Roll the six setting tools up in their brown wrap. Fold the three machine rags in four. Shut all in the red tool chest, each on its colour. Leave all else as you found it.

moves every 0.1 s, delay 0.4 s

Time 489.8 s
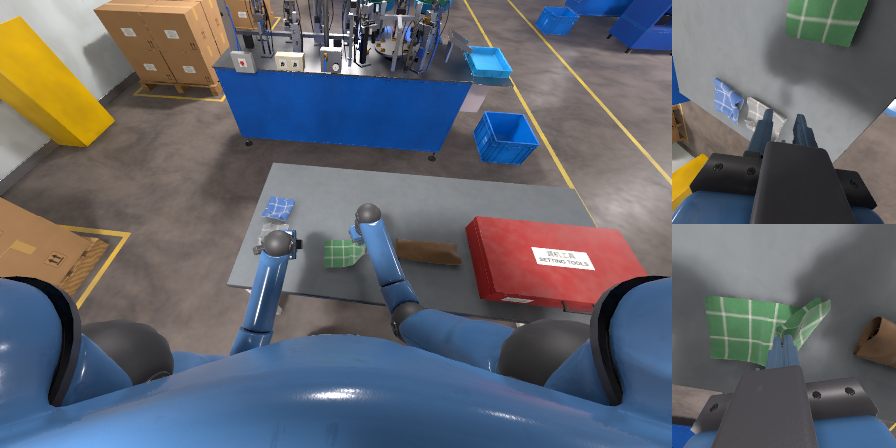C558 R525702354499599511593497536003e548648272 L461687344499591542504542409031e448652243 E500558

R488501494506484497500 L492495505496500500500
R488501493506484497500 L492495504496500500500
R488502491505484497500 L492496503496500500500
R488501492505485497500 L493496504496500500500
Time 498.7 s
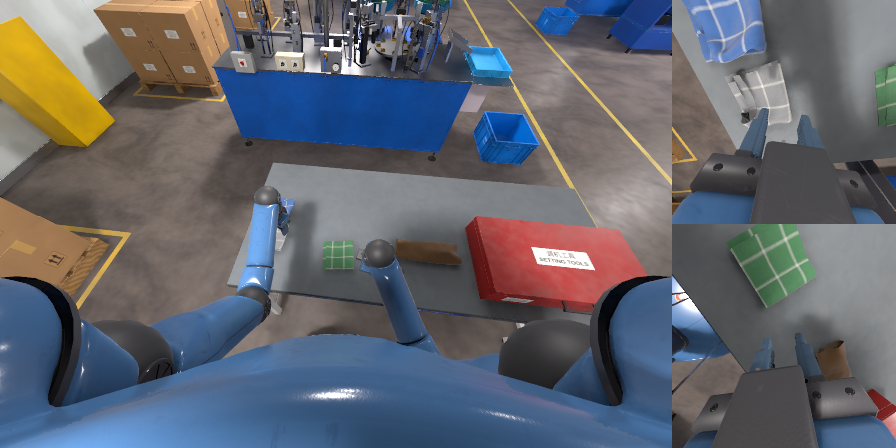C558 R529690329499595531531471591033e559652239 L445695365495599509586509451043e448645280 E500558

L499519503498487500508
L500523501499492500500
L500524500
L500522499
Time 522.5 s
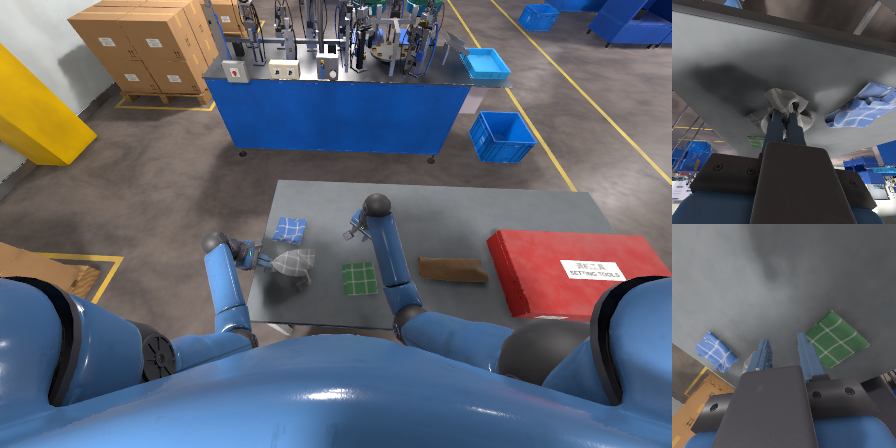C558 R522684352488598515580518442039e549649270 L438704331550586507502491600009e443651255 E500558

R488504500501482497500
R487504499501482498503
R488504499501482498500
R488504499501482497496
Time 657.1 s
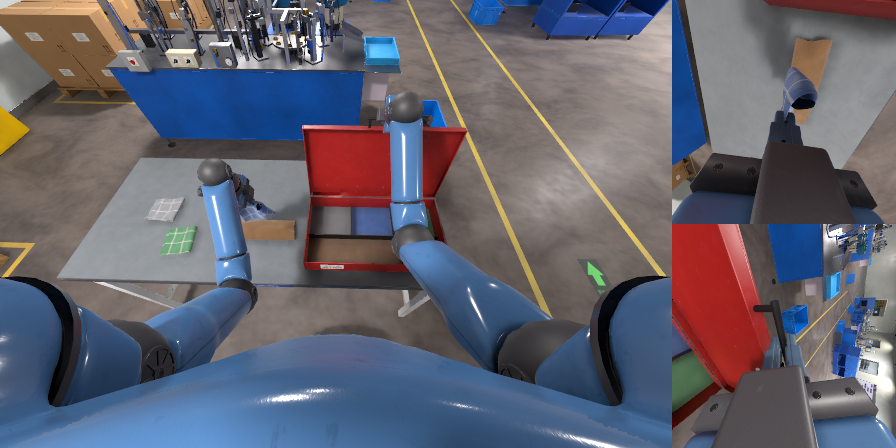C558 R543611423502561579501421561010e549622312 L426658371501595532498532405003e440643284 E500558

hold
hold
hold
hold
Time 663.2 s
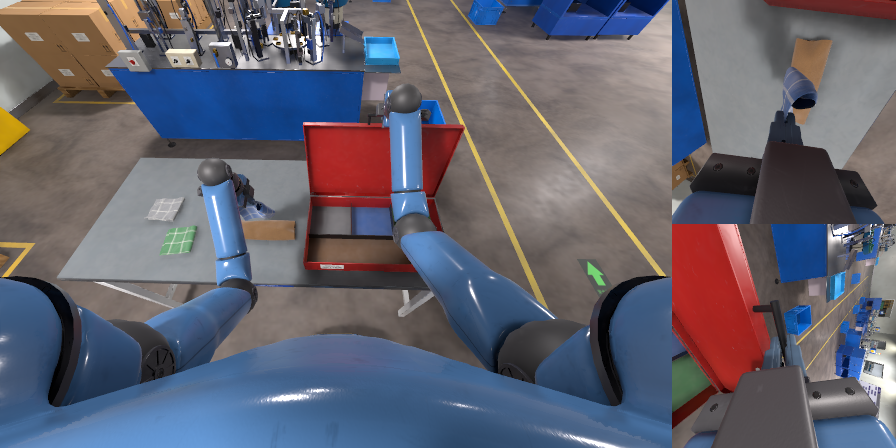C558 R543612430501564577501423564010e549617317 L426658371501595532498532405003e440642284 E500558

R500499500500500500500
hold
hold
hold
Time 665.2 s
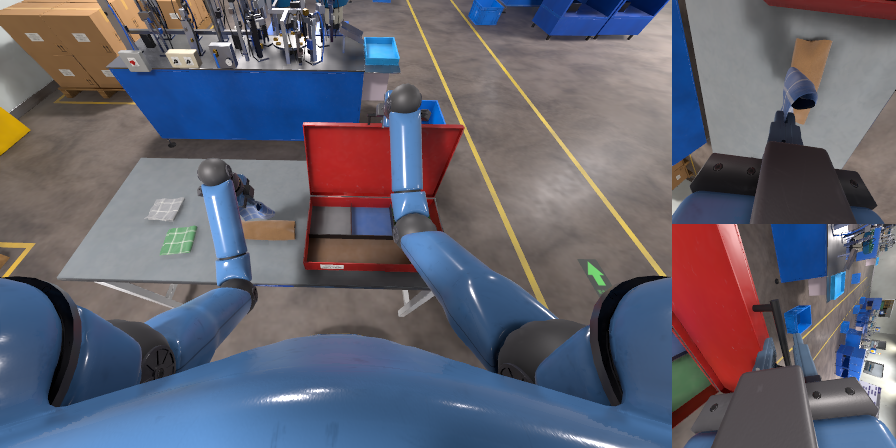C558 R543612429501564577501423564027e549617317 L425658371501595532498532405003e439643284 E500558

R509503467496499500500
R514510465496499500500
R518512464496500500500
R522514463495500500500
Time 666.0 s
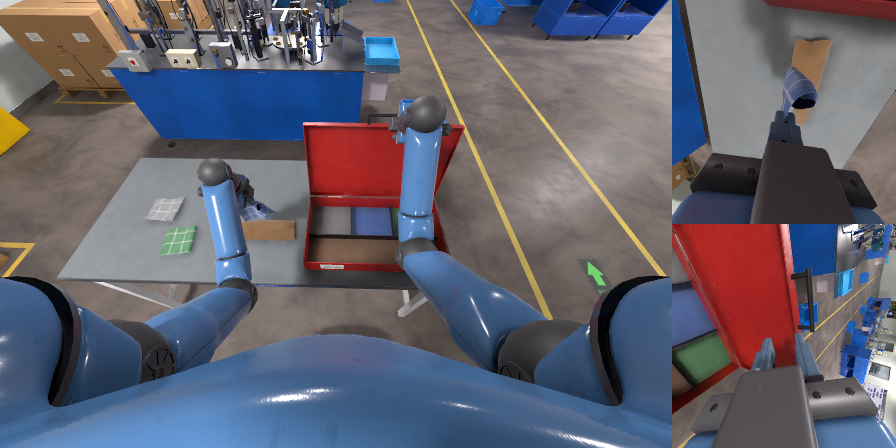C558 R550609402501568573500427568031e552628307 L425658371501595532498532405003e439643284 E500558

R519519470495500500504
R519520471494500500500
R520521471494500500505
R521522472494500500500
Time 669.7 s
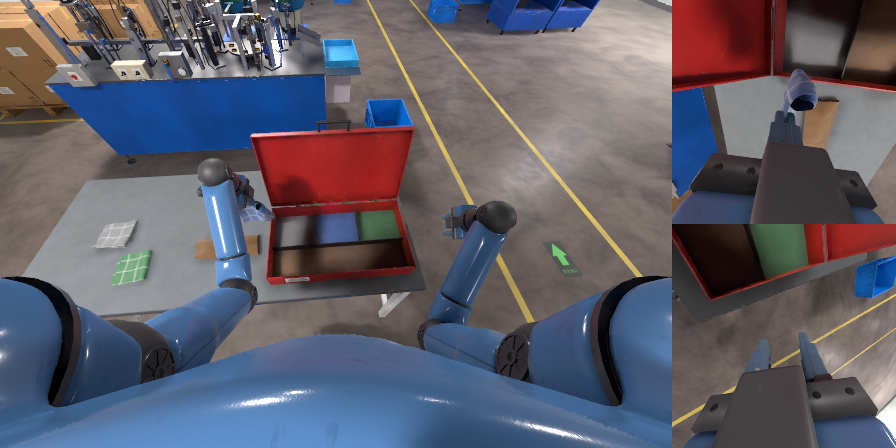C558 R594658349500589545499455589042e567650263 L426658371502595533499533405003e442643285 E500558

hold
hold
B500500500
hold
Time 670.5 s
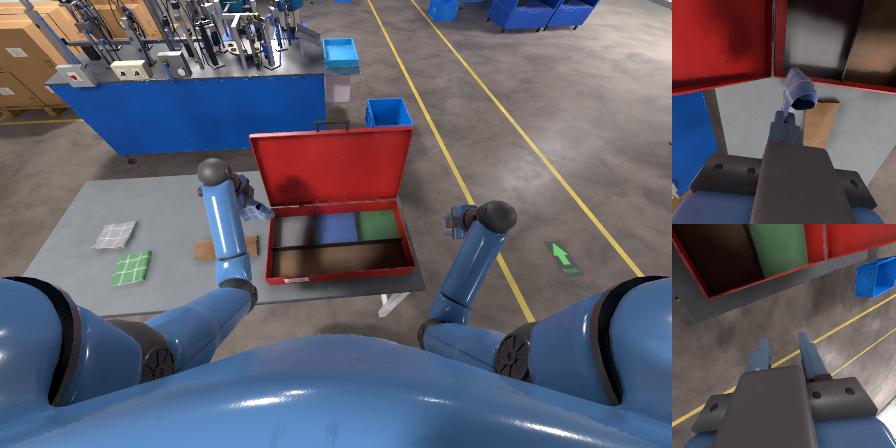C558 R593658348500589545499455589042e565650262 L426658371501595532498532405003e440643284 E500558

hold
hold
hold
hold
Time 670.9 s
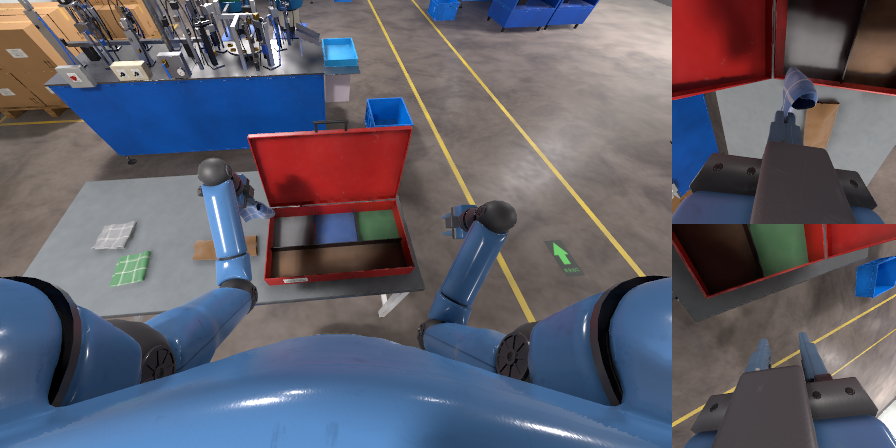C558 R593659348500589545499455589042e564650262 L425658371501595532498532405003e439643284 E500558

hold
hold
L508500501
L517500503501499500500
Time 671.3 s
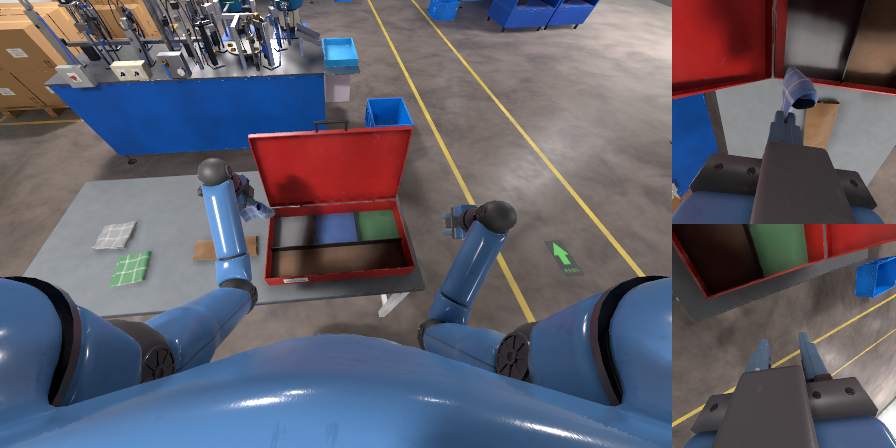C558 R593659348500589545499455589042e564650262 L425658371501595532498532405003e439643284 E500558

L523500506501498501500
L528500507
L530501506501499501500
L529502506501498500500
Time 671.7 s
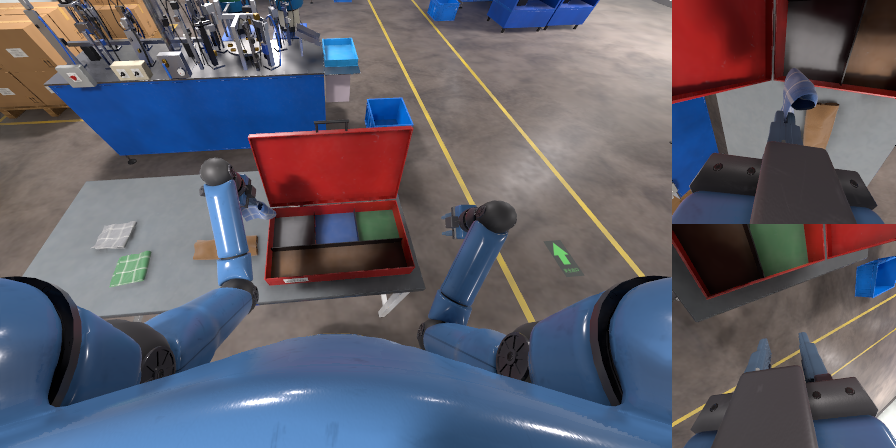C558 R593659348500589545499455589042e564650262 L428658371501595532499532405003e440643284 E500558

L529502507501498500500
L529501507501498501500
L528502507
L528503507501499500500
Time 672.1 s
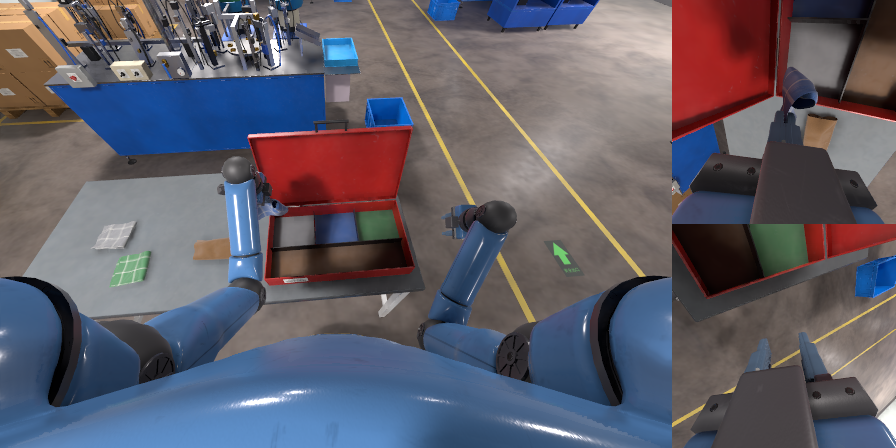C558 R593659348500589545499455589042e564650262 L440659374499594533501533406003e444643285 E500558

L528503507502498500500
L528503507
L528503508501499500500
L528504507501499500500
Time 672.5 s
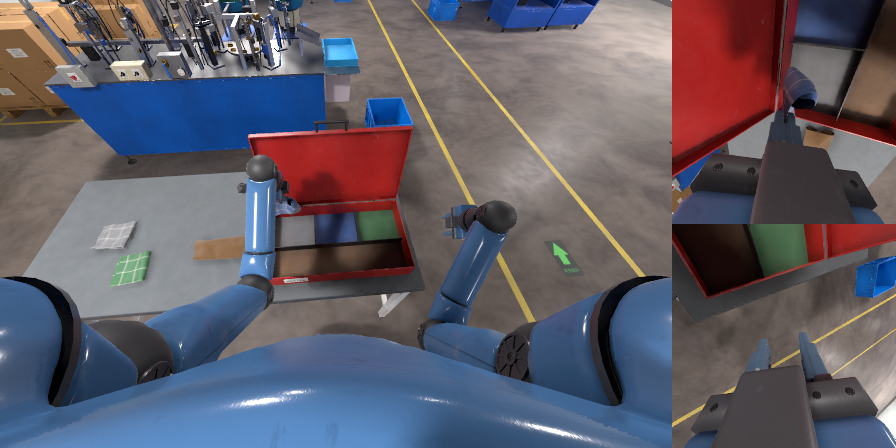C558 R593659348500589545499455589042e564650262 L453660378497594534503534406003e450642286 E500558

L528505507
L528506508502499499500
L529507508
L528507507
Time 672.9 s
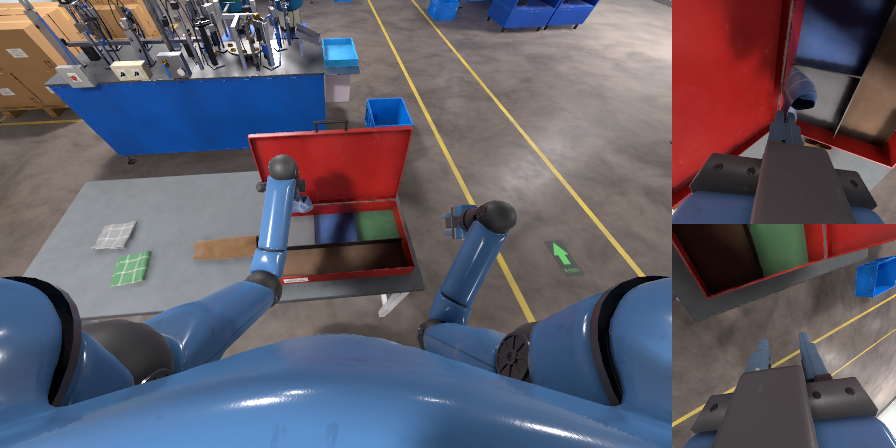C558 R593659348500589545499455589042e564650262 L466662381496593536505536407003e455640288 E500558

L527507507501499500500
L526508508502499500500
L525510508502499499500
L522511507
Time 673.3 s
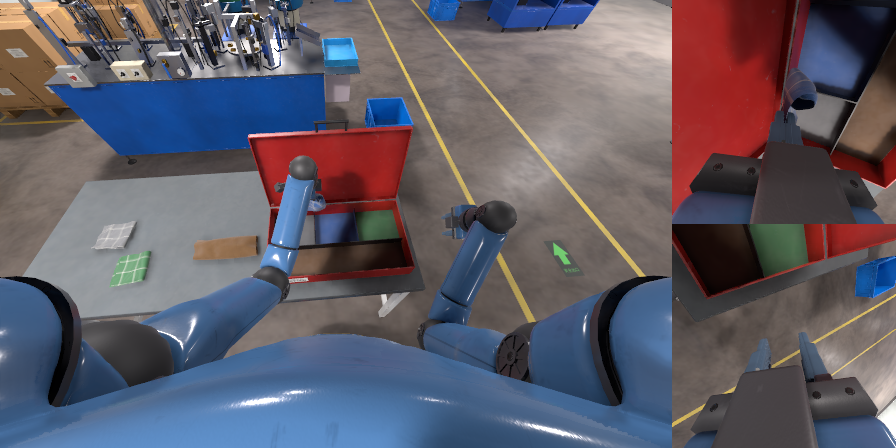C558 R593659348500589545499455589042e564650262 L478665385496593537506537407003e460639290 E500558

L520513506502499500500
L517514506
L514511505
L509508503501500499500
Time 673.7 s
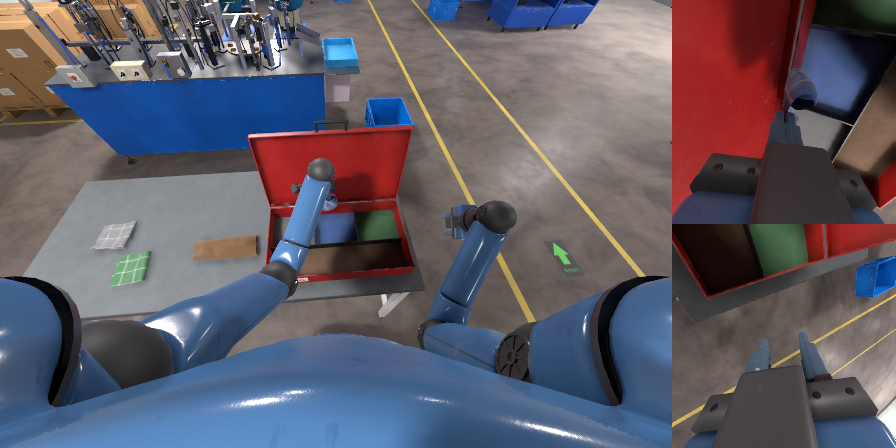C558 R593659348500589545499455589042e564650262 L490669389496592538508539408003e465636293 E500558

L505505501
hold
hold
hold
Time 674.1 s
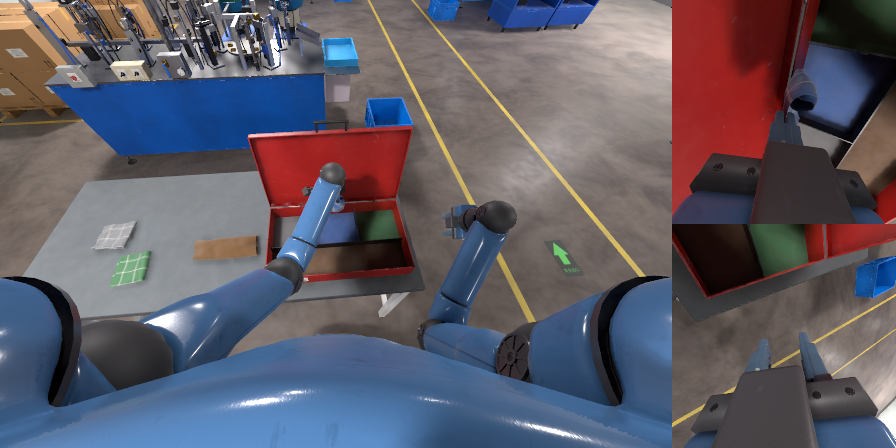C558 R593659348500589545499455589042e564650262 L497675391495592540509540409003e469634295 E500558

hold
hold
hold
hold
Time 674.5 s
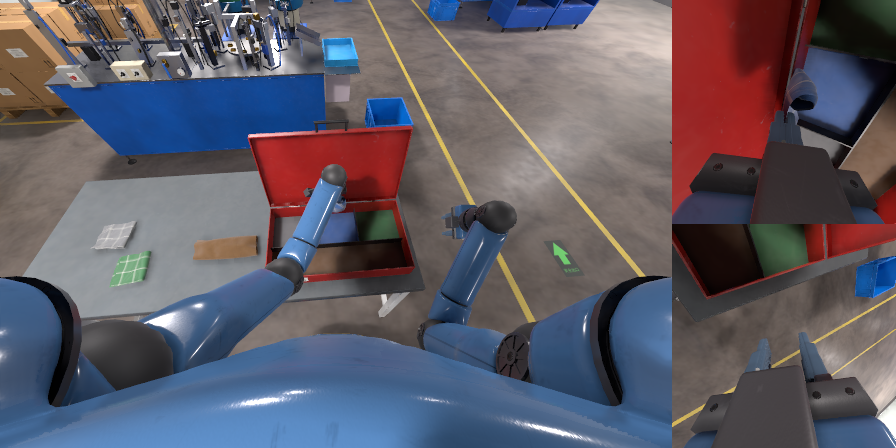C558 R593659348500589545499455589042e564650262 L498676391496592540509540409003e469634295 E500558

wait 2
L501504498
L502509495
L502513492501499501500
L503514491502499501500
L503515491502500500500
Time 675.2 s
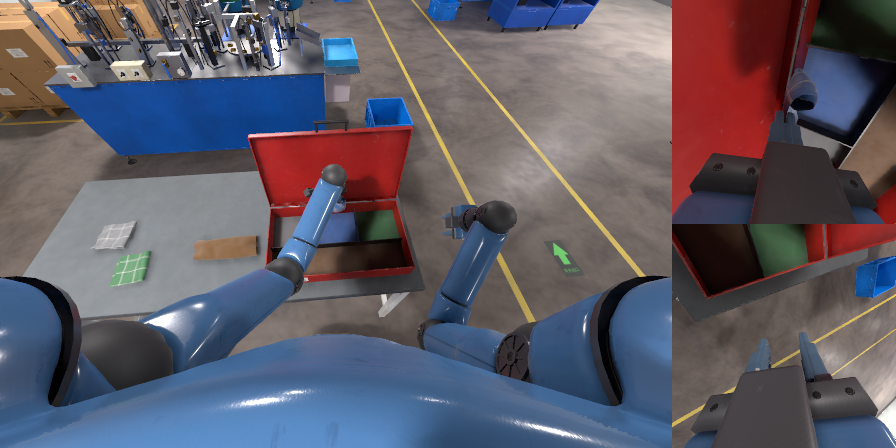C558 R593659348500589545499455589042e564650262 L498676391496592540509540409003e469634295 E500558

L502516490
L502516489501500500500
L501516488502500500500
L501515488
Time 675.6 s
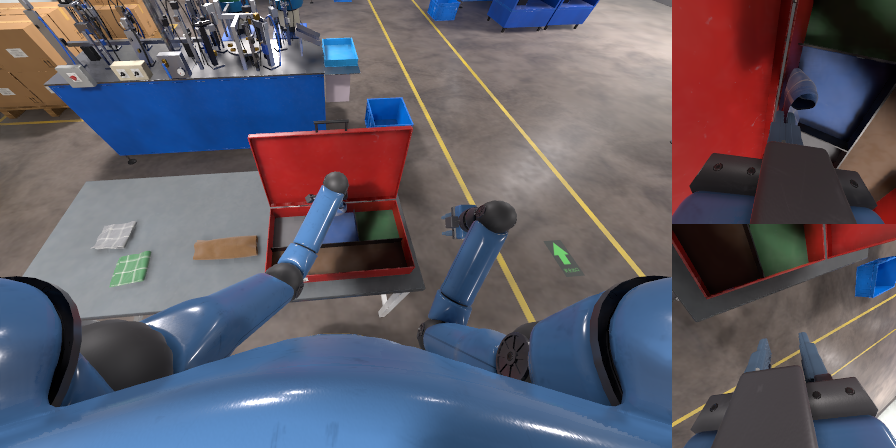C558 R593659348500589545499455589042e564650262 L499681388495591541510541410003e469636291 E500558

L501514488501500500500
L501514488502500500500
L501514488
L501515488502500500500
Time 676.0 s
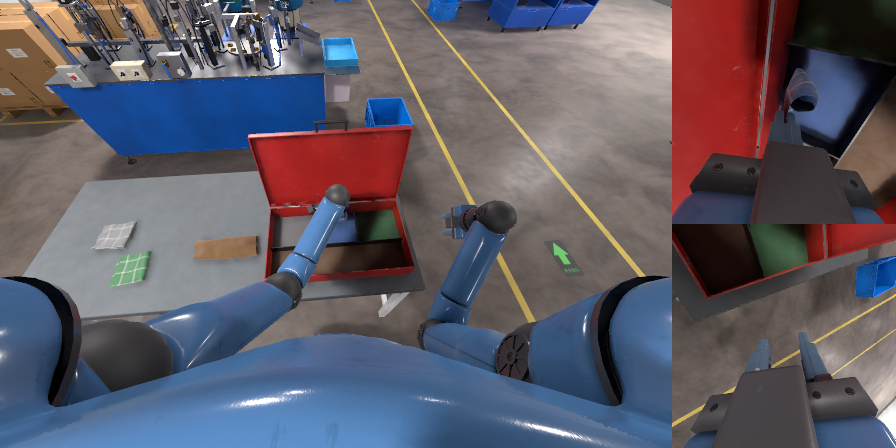C558 R593659348500589545499455589042e564650262 L499688384495590543509543410003e468640286 E500558

L501515488
L501515487501500500500
L502513487502500500500
L501514487
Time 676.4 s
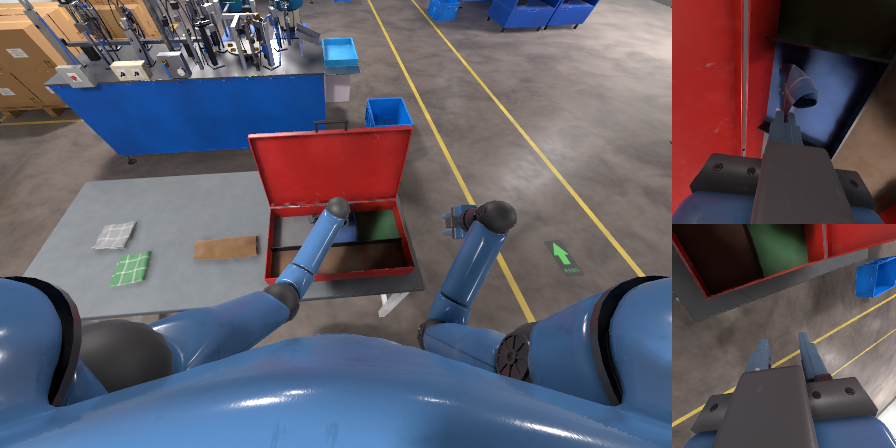C558 R593659348500589545499455589042e564650262 L500695378495589545509545411003e466643280 E500558

L501514488502500500500
L501513488
L501511490501500500500
L501509492501500500500
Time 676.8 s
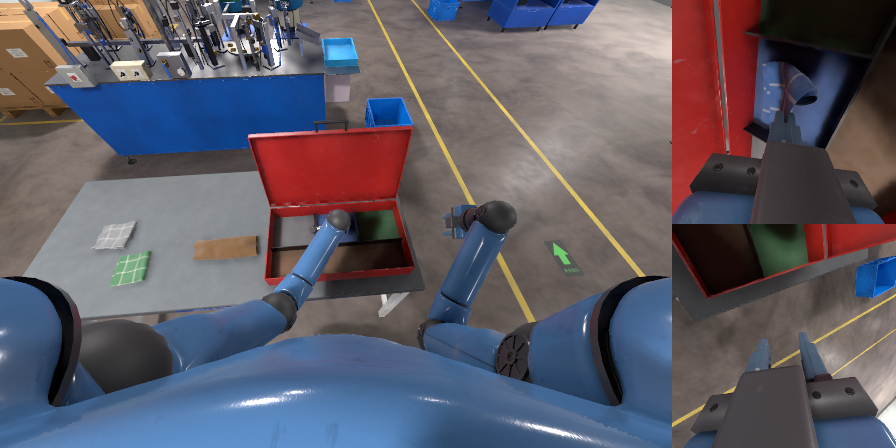C558 R593659348500589545499455589042e564650262 L501702373495588547509547412003e465645275 E500558

L501506494
L500502496
hold
L500500500
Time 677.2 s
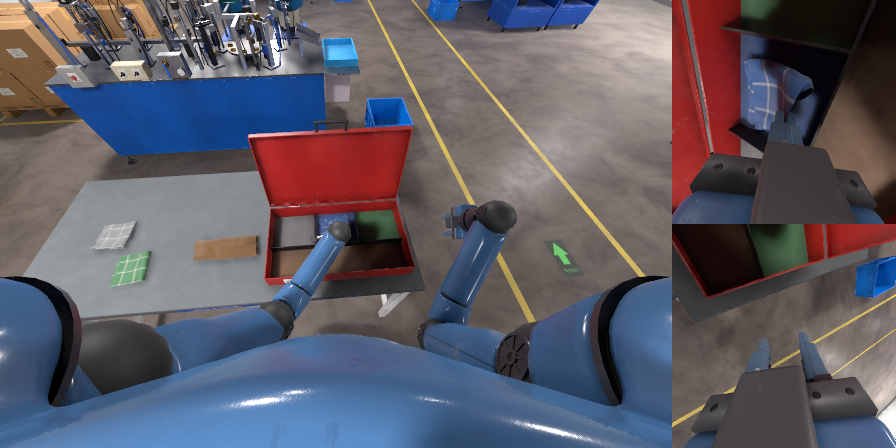C558 R593659348500589545499455589042e564650262 L501707368495587548509549413003e464647271 E500558

hold
hold
hold
L500500500500500501516
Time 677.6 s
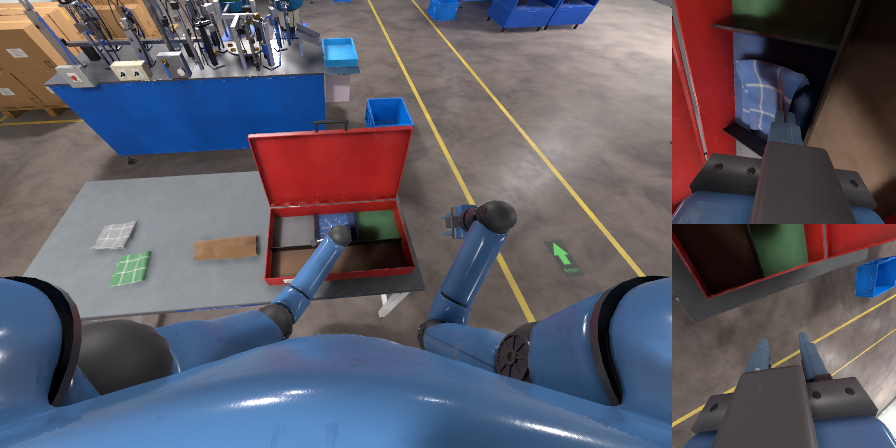C558 R593659348500589545499455589042e564650262 L501709366495587549509549413003e463647269 E500558

hold
hold
L500499499
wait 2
L500500500
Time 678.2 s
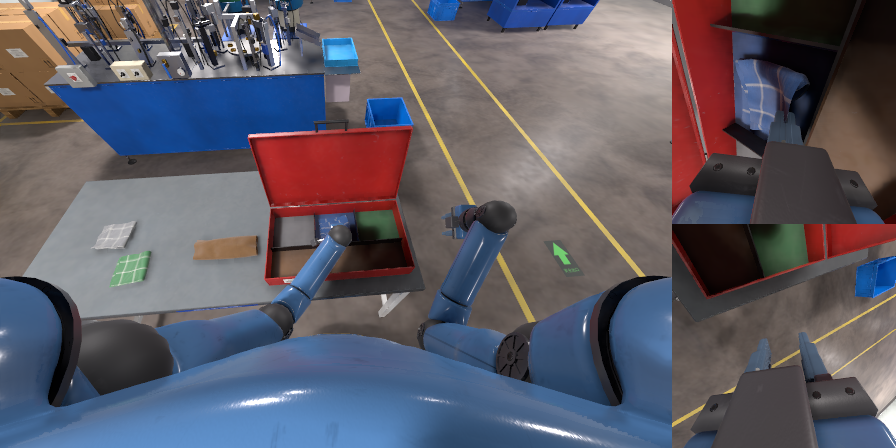C558 R593659348500589545499455589042e564650262 L501709366494587549509549413003e463647270 E500558

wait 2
L500492497
L501483493
L501478490
L499474490499500499504
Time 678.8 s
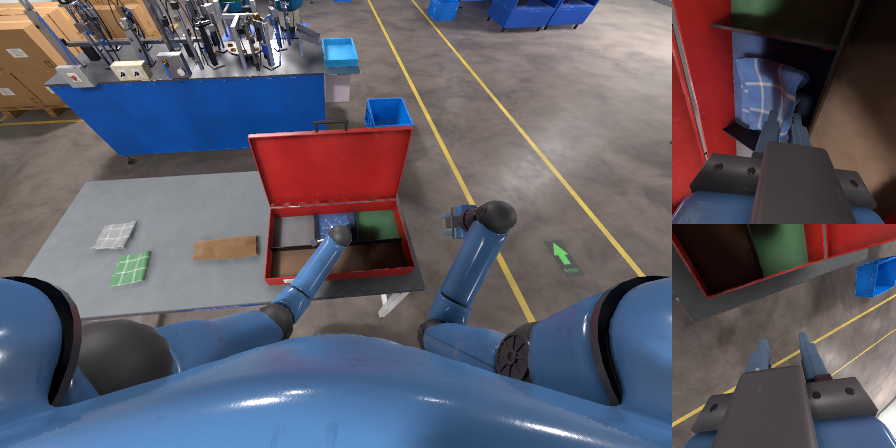C558 R593659348500589545499455589042e564650262 L501709366494587549509549413019e463647269 E500558

L494474490498500499500
L488475491497500500508
L482476491496500500500
L477477491496499500510
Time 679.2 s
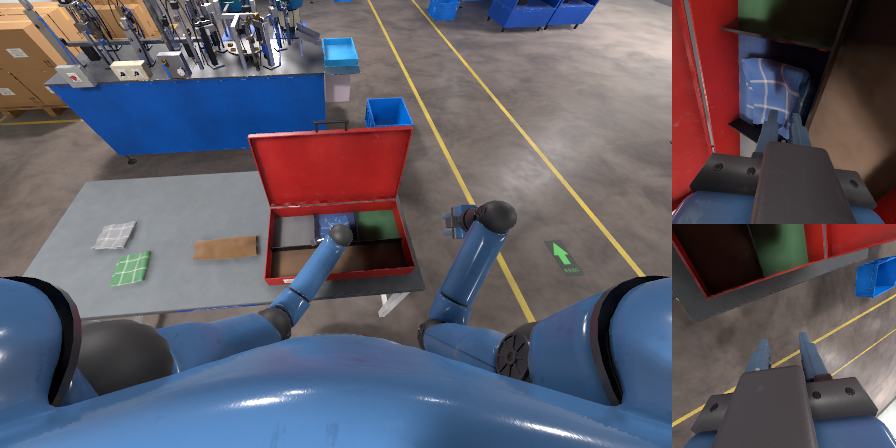C558 R593659348500589545499455589042e564650262 L502703363494587549509549413019e462648267 E500558

L475479491496499500500
L474482491496500500500
L474485491496500500500
L474487492497500500505
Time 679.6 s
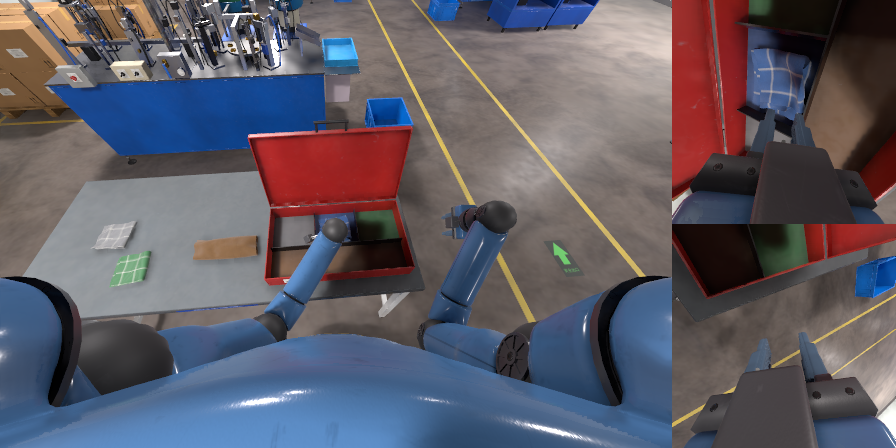C558 R593659348500589545499455589042e564650262 L497691359495589545509545411027e459649264 E500558

L474488493497500500500
L473487494497500500500
L473488493498500500500
L471490493498499500504
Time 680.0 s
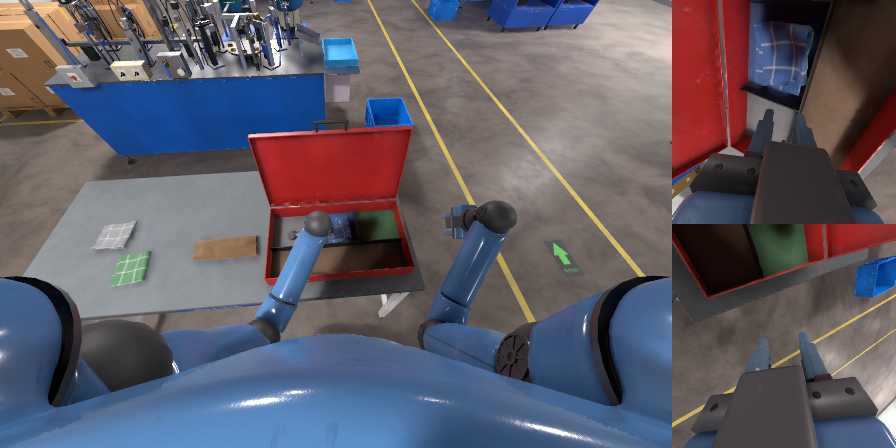C558 R593659348500589545499455589042e564650262 L486683355495592540510540409030e456650261 E500558

L470491493497499500500
L469491494497500500500
L471494495498500500500
L474496496498500500500
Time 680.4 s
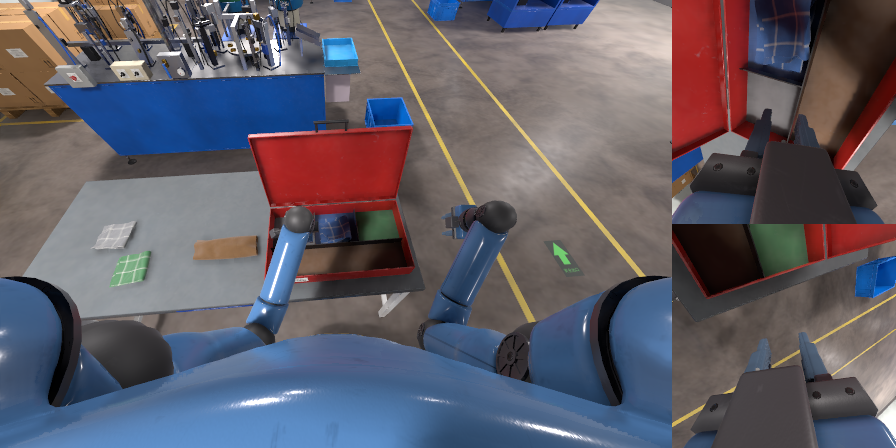C558 R593659348500589545499455589042e564650262 L474677351496593536510537407035e453651258 E500558

L480498496498500500500
L485499498499500500505
L492500499
hold
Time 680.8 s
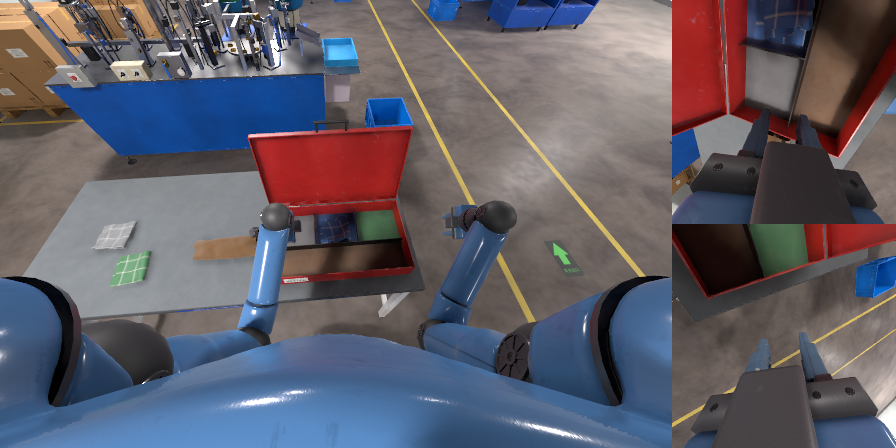C558 R593659348500589545499455589042e564650262 L460674349497594533510533406039e450651257 E500558

hold
hold
hold
hold
